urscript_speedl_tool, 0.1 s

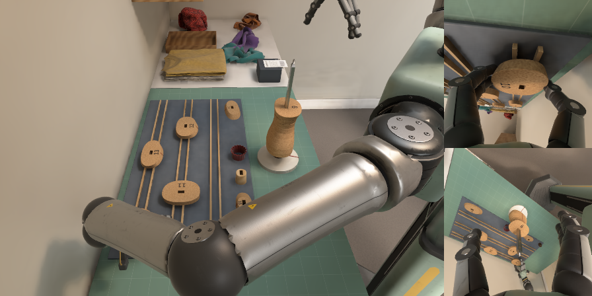R 309 320 884, 1 100 -1, 65 -2 -76, 126, tips 0 -76 145, 23 74 147, 0 74 147, -23 103 129. L -244 737 483, 2 83 55, -100 4 -2, 84, tips 0 53 145, 23 -42 147, 0 -49 147, -23 -92 137. Base. Camera 1575, 0 67 74, 100 0 0

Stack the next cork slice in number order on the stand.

speedl(in_tool([0.000, 0.000, 0.000, 0.00, 0.00, 0.00]), a=5) # right
rq_move(0) # right
set_thumb([0.000, 0.000, 0.000]) # right
set_index([0.000, 0.000, 0.000]) # right
set_middle([0.000, 0.000, 0.000]) # right
set_ring([0.000, 0.000, 0.000]) # right
speedl(in_tool([-0.086, -0.025, -0.105, 0.03, 0.00, 0.03]), a=5) # left
rq_move(116) # left
set_thumb([0.000, 0.000, 0.000]) # left
set_index([0.000, 0.000, 0.000]) # left
set_middle([0.000, 0.000, 0.000]) # left
set_ring([0.000, 0.024, 0.016]) # left
set_base([0.000, 0.000, 0.00])
